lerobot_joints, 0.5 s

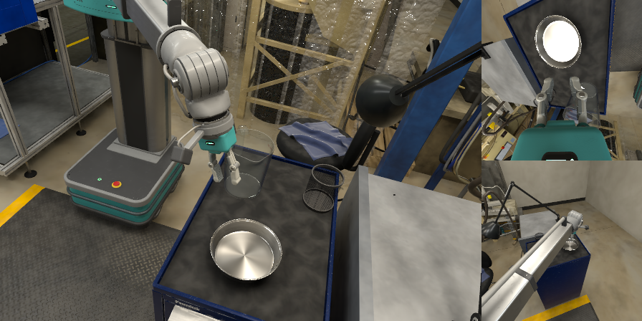R joints -43 269 269 12 -74 53, 808 759 195, 7 33 -94, -19 -92 -34, 26. Torso joints 789. Camera 1250 860 609, -76 -14 -63, -27 95 12
{"j1.pos": -43.0, "j2.pos": 268.8, "j3.pos": 268.8, "j4.pos": 11.7, "j5.pos": -74.1, "j6.pos": 53.3, "grip.pos": 37, "t1.pos": 788.7}

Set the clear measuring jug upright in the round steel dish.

{"j1.pos": -44.3, "j2.pos": 257.7, "j3.pos": 257.7, "j4.pos": 11.7, "j5.pos": -80.1, "j6.pos": 40.2, "grip.pos": 76, "t1.pos": 789.0}
